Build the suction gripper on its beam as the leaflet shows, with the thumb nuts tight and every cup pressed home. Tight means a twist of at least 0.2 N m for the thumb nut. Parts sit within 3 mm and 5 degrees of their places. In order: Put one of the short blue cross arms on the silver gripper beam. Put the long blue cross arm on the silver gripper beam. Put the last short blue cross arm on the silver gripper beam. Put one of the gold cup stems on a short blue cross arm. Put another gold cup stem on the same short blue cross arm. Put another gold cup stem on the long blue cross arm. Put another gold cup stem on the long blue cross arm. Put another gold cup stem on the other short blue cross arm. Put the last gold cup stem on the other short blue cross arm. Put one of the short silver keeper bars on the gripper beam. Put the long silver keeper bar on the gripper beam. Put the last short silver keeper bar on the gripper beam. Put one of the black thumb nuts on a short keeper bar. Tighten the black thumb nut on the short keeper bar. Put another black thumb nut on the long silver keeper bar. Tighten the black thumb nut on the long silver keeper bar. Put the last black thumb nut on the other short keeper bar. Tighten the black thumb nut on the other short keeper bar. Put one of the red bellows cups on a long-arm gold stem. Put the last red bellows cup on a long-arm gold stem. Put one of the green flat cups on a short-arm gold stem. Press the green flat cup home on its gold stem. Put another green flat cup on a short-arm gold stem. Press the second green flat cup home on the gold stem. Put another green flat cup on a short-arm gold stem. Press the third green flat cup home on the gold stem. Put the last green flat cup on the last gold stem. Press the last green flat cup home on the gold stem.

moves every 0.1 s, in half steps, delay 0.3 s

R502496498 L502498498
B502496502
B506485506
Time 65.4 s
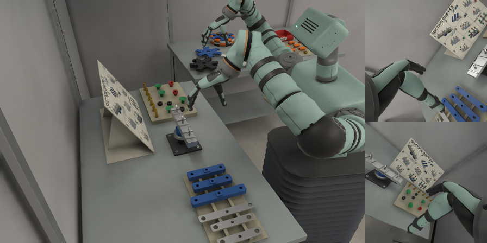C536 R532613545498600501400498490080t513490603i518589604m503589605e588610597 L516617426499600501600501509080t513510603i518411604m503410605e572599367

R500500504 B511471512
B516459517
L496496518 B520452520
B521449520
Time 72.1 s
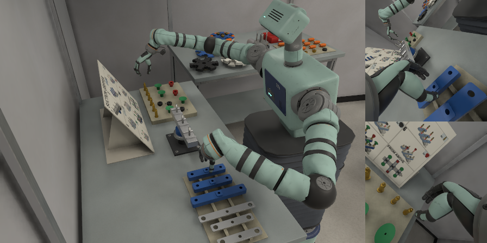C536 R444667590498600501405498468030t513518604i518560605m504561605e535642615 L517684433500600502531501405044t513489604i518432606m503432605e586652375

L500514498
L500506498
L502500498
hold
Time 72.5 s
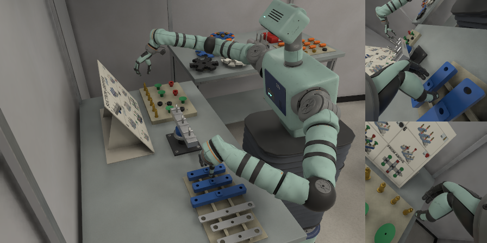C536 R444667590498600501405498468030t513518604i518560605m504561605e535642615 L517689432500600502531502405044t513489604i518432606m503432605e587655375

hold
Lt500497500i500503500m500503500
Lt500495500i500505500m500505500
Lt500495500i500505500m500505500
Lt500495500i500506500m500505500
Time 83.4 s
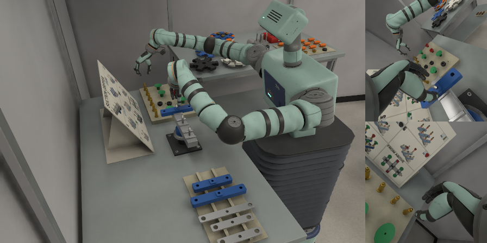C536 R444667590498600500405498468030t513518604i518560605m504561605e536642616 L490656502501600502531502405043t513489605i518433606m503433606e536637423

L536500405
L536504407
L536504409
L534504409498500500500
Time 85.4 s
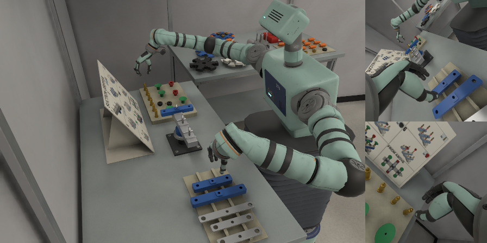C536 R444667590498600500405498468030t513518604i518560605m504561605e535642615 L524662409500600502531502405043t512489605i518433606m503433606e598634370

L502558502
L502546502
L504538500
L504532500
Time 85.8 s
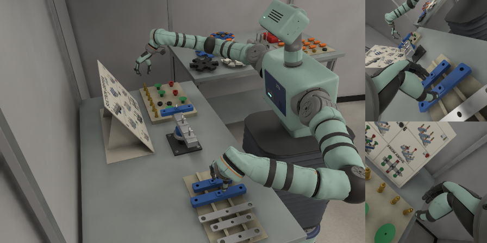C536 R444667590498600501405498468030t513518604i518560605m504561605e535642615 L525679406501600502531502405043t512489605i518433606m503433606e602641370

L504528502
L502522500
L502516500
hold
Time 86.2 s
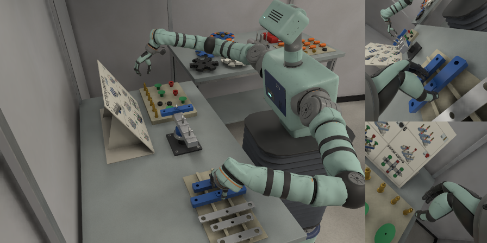C536 R444667590498600501405498468030t513518604i518560605m504561605e535642615 L525687406501600502531502405043t512489605i518433606m503433606e603644370

L502500500
hold
hold
hold
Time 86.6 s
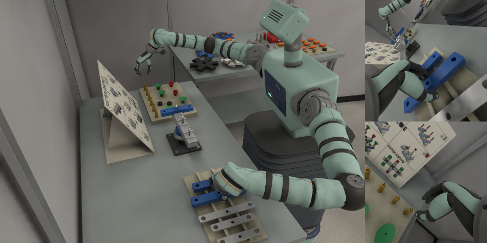C536 R444667590498600501405498468030t513518604i518560605m504561605e535642615 L525690405501600502531501405043t512489605i518433606m503433606e603647370

hold
L502496502
L500496504
hold
Lm500499500
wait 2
Lt500495500i500505500m500505500
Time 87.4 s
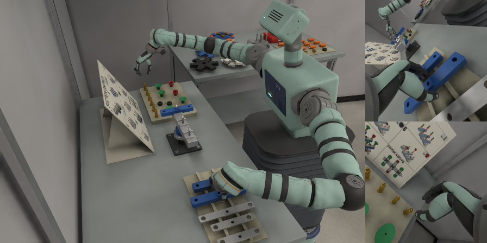C536 R444667590498600501405498468030t513518604i518560605m504561605e535642615 L525690406501600502531501405042t512489605i518433606m503434605e602647370

hold
Lt500495500i500506500m500505500
Lt500495500i500506500m500505500
Lt500495500i500506500m500505500
Lt500495500i500506500m500506500
Lt500499500i500502500m500501500
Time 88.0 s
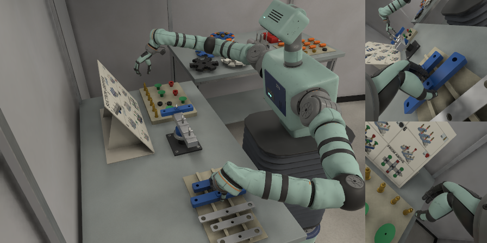C536 R444667590498600501405498468030t513518604i518560605m504561605e535642615 L525690406501600502531501405032t513484605i518439606m503439605e602647370

Lt501489497i499507498m500503498
Lt502478493i499513495m500506497
Lt503472490i499518494m500509497
Lm501509497
Li499518494m501510497
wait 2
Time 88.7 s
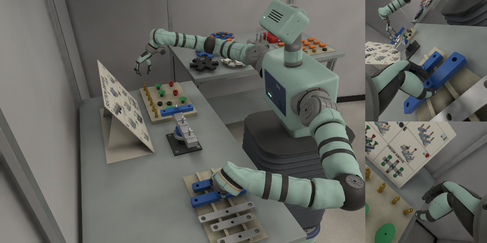C536 R444667590498600501405498468030t513518604i518560605m504561605e535642615 L525690406501600502531501405024t513480604i518443605m503442605e602647370

hold
L502490500
L502480500
L502464502
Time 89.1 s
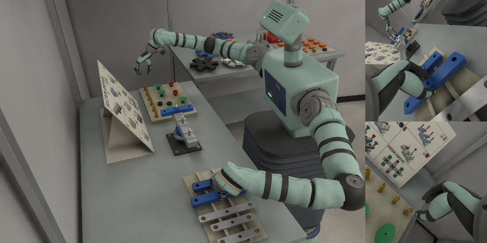C536 R444667590498600501405498468030t513518604i518560605m504561605e535642615 L525690406501600502531501405024t513480604i517443605m504443605e602647370

L502448502
L502428502
L502418502
L502410500
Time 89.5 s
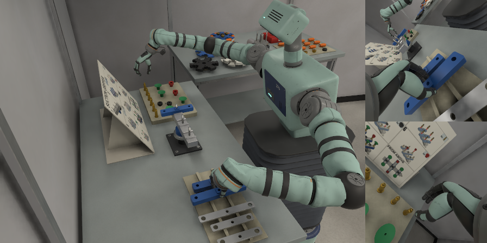C536 R444667590498600501405498468030t513518604i518560605m504561605e535642615 L525685406501600502531501405024t513480604i517443605m504443605e602645370

L502408500
L498412512
L493418528t501474490
L483430550
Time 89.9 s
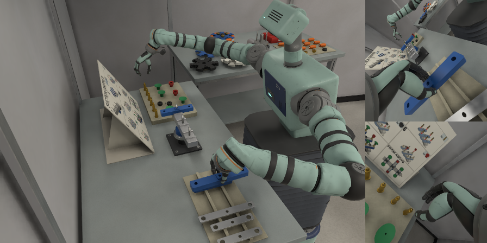C536 R444667590498600501405498468030t513518604i518560605m504561605e535642615 L525667406501600502531501405024t513480604i517443605m504443605e601636370

L478448569
L472470581
L468486589500502502500
L468494593
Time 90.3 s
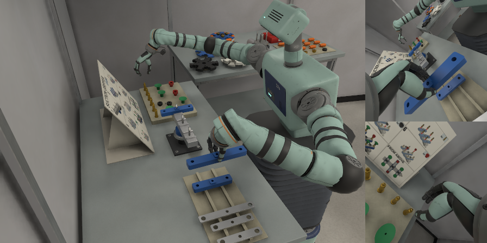C536 R444667590498600501405498468030t513518604i518560605m504561605e535642615 L522651414501600501531501405024t512480604i517443605m504443605e594631371

L468498593
L468498593
L468498591
L468498591
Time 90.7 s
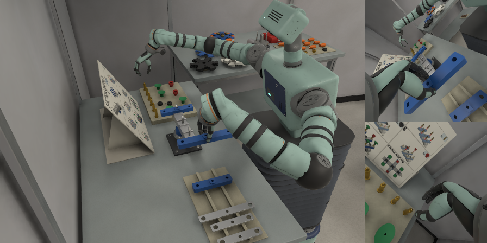C536 R444667590498600501405498468030t513518604i518560605m504561605e535642615 L514649434501600501530500405024t512479604i517443605m504442606e579633376

L466500593
L466498595
L468494593
L470494587502500502500
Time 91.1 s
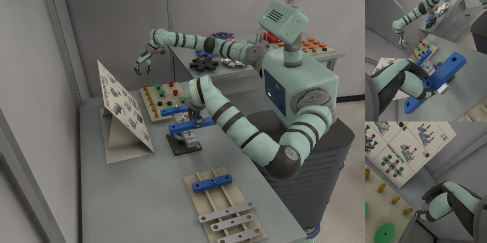C536 R444667590498600501405498468030t513518604i518560605m504561605e536642616 L506649454501600501530500405024t512479604i517443605m504442606e563635385

L474498579
L480508563
L483518544
L491522522
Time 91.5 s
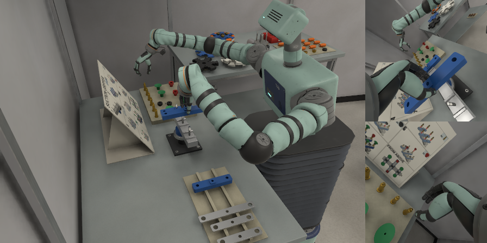C536 R444667590498600501405498468030t513518604i518560605m504561605e536642616 L498649476501600501530500405024t512479604i517443605m504442606e547633402

L498524506
L502518498
L504512498
L504506498
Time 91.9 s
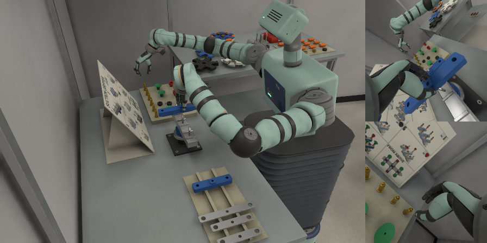C536 R444667590498600500405498468030t513518604i518560605m504561605e536642616 L495654483501600501530501405024t512479604i517443605m504442606e544636406

hold
hold
hold
hold
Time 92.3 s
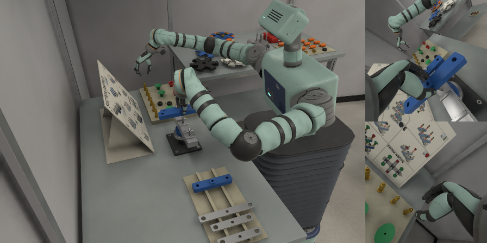C536 R444667590498600500405498468030t513518604i518560605m504561605e536642616 L495656483500600501530501405024t512479604i517443605m504442606e544638406

hold
hold
L504496496
Lt503474491m500511495
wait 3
L502500498502498502500
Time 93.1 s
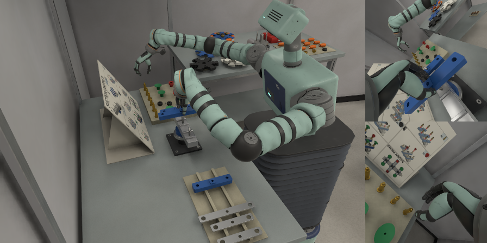C536 R444667590498600500405498468030t513518604i518560605m504561605e536642616 L496656482500600502530501405024t512479604i517443605m504442605e544638406

L502502500
L504502500502498502500
L504504498
L502504496m500510496
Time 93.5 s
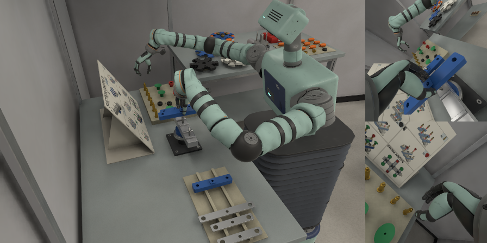C536 R444667590498600500405498468030t513518604i518560605m504561605e536642616 L495657482500600502531502405024t512480604i517443605m503443605e545639405

L502504498
L504504498
hold
hold
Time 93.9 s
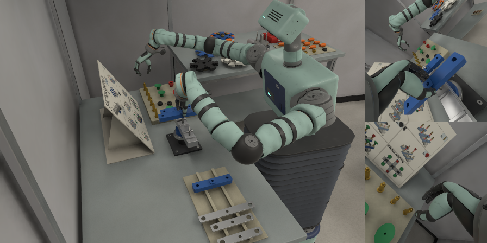C536 R444667590498600500405498468030t513518604i518560605m504561605e536642616 L495659482499600503532503405024t513480604i517443605m503443605e545640405

hold
L502502498
L502508498500502500500
L502512500500502498500
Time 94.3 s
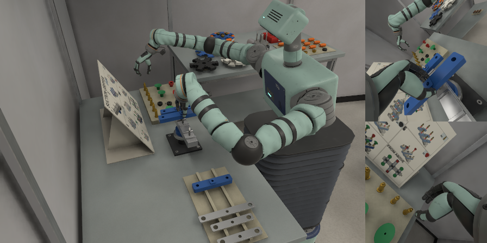C536 R444667590498600500405498468030t513518604i518560605m504561605e536642616 L495660482499600503532503405024t513480604i517443605m503443605e545641405

L502516500500502498500
L502516500500502498500
L502514500498502498500
L504512500
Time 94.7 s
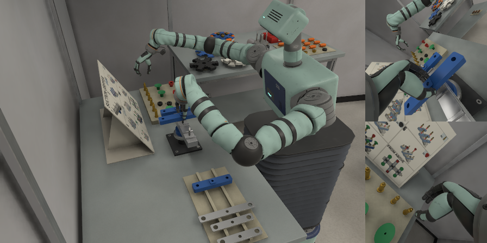C536 R444667590498600500405498468030t513518604i518560605m504561605e536642616 L495663482500600503531503405024t513480604i517443605m503443605e545643405

L504510498500502500500e498518506
hold
Lt501474491i501519493
hold
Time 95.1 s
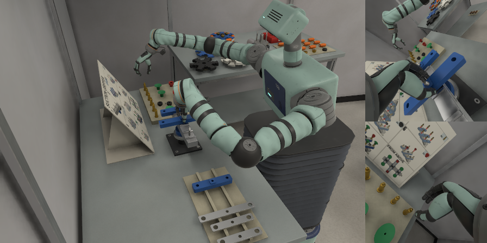C536 R444667590498600500405498468030t513518604i518560605m504561605e536642616 L495666482501600502530501404024t513480604i516443605m503443605e545645406

hold
L504498498t500486497i499509498m500505499
Lt500499500i499500500m499500500
Lt500501500i499499500m500499500
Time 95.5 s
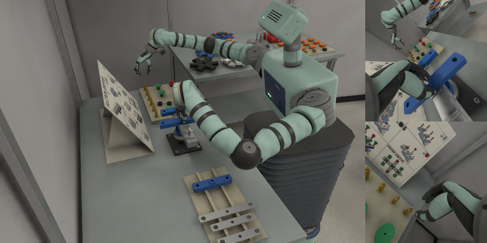C536 R444667590498600500405498468030t513518604i518560605m504561605e536642616 L495667482501600502529501404024t512480604i519444605m503443605e545646406

Lt500501500i499498500m500498500
L502496498t500501500i499498500m500498500
Lt500502500i500498500m500498500
Lt500508500i500493500m500492500
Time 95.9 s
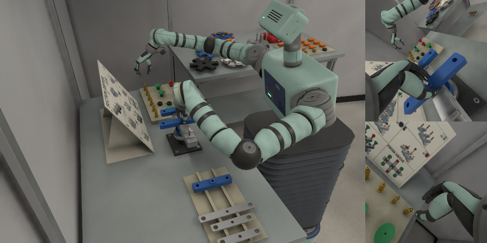C536 R444667591498600500405498468030t513518604i518560605m504561605e536642616 L495668482501600502529502404027t512482605i518442606m502442605e545646406

Lt500507500i500493500m501493500
Lt501504500
hold
hold
hold
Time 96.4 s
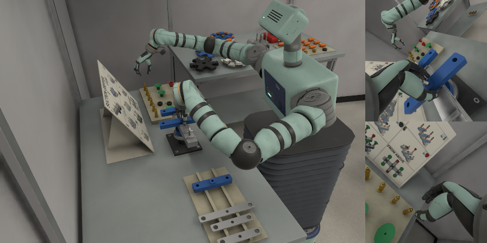C536 R444667590498600500405498468030t513518604i518560605m504561605e535642616 L495667482501600502529502404040t512488605i517435606m503434606e545646406

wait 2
L504490498
L504480498
L502464498
L502448498
L506434492
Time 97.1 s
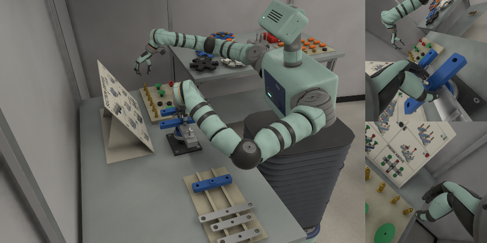C536 R444667590498600500405498468030t513518604i518560605m504561605e536642616 L496666482502600502529502404043t513489605i517433606m504433606e545645406

L511428478
L523450449
L534478423
L540498407
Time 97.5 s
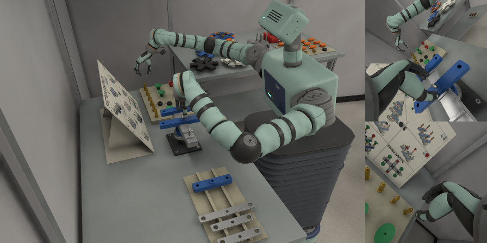C536 R444667590498600500405498468030t513518604i518560605m504561605e536642616 L496657482501600502529501404043t513489605i517433606m504433606e544639406

L539508401
L537512401500498500500
L537512403
L539512403
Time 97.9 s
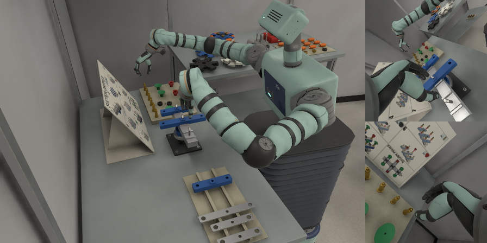C536 R444667590498600500405498468030t513518604i518560605m504561605e535642616 L502651467501600502529502404043t513489605i517433606m504433606e553636395

L541514401498500498500
L541516403
L542520407
L536536415498498500500
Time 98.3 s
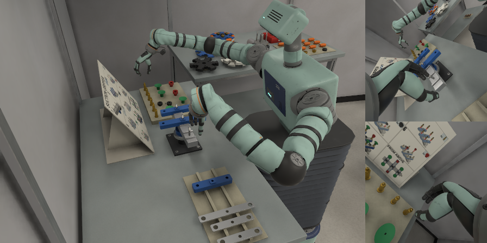C536 R444667590498600500405498468030t513518604i518560605m504561605e535642616 L511654443500600503530502405043t513489605i517433606m504433606e573638378

L530552429e560520480
L521566451
L511576474
L506572492
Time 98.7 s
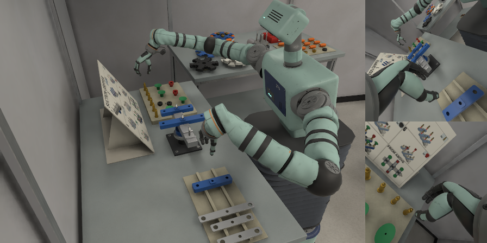C536 R444667590498600500405498468030t513518604i518560605m504561605e535642616 L519661424499600502531502405043t513489605i517433606m504433606e590639372

L504564502
L504552502
L504540500
L502534500
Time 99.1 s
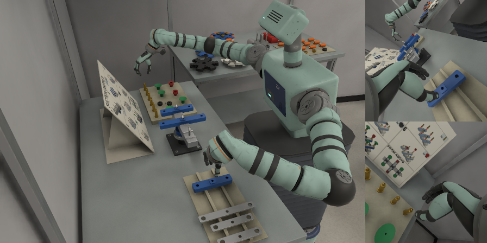C536 R444667590498600501405498468030t513518604i518560605m504561605e535642615 L520675419500600502531502405043t513489605i517433606m504433606e594644371

L502532502
L502524502
L502516502
L502508502
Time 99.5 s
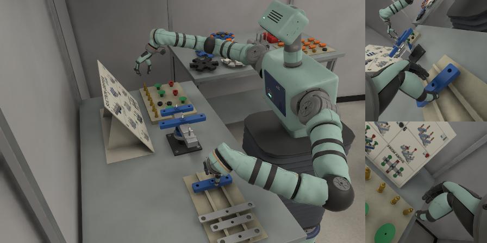C536 R444667590498600501405498468030t513518604i518560605m504561605e535642616 L521686419500600502531501405043t513489605i517433606m504433606e595651372

hold
hold
hold
hold
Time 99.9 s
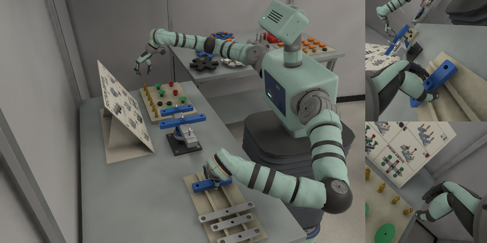C536 R444667590498600501405498468030t513518604i518560605m504561605e535642616 L521690419500600501531501405043t513489605i517433606m504433606e595653372

hold
hold
L502496502
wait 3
Lt500493500i500505500m500505500
hold
Lt500494500i500506500m500506500
Lt500495500i500506500m500506500
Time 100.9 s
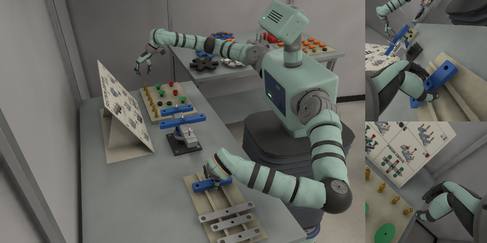C536 R444667590498600501405498468030t513518604i518560605m504561605e535642616 L521690419500600501531501405043t513489605i517433606m504433606e595653372

Lt499500500i500506500m500506500
Lt500501500i500507500m500506500
Lt500495499i500504499m500502499
Lt501483496i500509497m500503498
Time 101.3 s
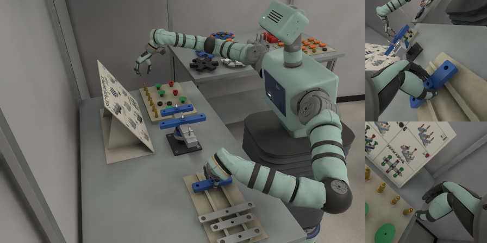C536 R444667590498600501405498468030t513518604i518560605m504561605e535642616 L521690419500600501531501405028t513482605i517441606m504441606e595653372

Lt502472491i500513495m500506497
Lt503471490i500516494m500508497
Li499517494m500509497
Li499518494
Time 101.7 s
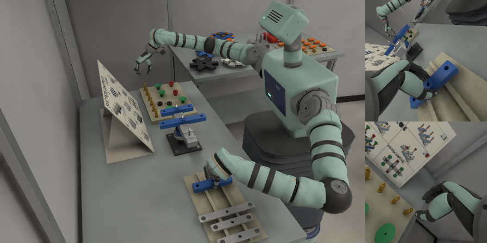C536 R444667590498600501405498468030t513518604i518560605m504561605e535642616 L521690419500600501531501405025t513481605i517444605m504443605e595653372

hold
hold
L502490500
L504480500
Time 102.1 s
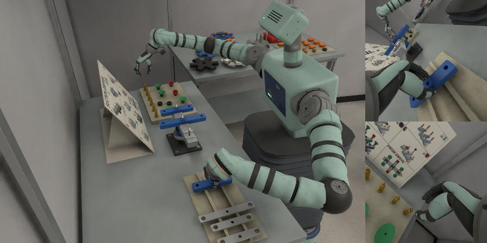C536 R444667590498600501405498468030t513518604i518560605m504561605e535642616 L521690419500600501531501405024t513480604i517443605m503443605e595653372

L504464500
L502448500
L502432500
L502422498
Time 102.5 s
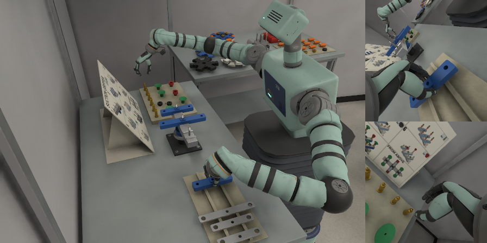C536 R444667590498600501405498468030t513518604i518560605m504561605e535642616 L521687419500600502531501405024t513480604i518443605m503443605e595652372

L500416500
L500412502
L498410510
L493414522
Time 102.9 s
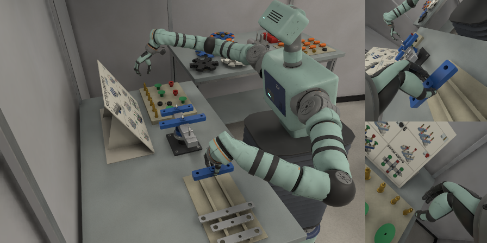C536 R444667590498600501405498468030t513518604i518560605m504561605e535642616 L521673419500600501531501405024t513480604i518443605m503443605e594644371

L483428542
L474444561
L470462575
L470480583
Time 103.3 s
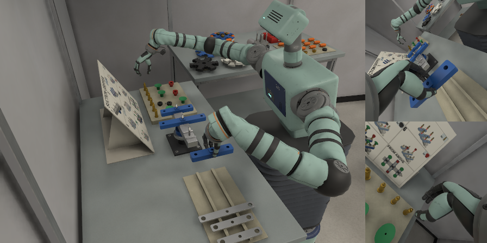C536 R444667590498600501405498468030t513518604i518560605m504561605e535642616 L518653424500600501531501405024t513480604i518443605m503443605e586635373

L470492587
L470496589
L468498585502498502500
L468500577
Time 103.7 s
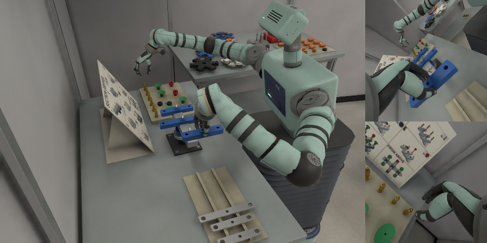C536 R444667590498600501405498468030t513518604i518560605m504561605e535642616 L511648442501600501531501405024t513480604i518443605m503443605e570634380

L474508561
L481518543
L493524522
L500526506
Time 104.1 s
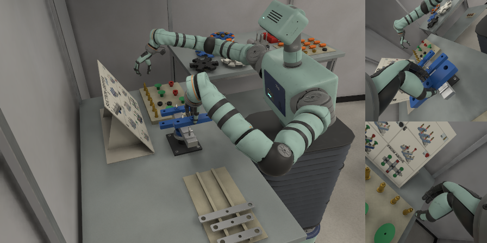C536 R444667590498600501405498468030t513518604i518560605m504561605e535642616 L504649459501600501532501405024t513480604i518443605m503443605e557635390

L502522498
L502516498
hold
hold
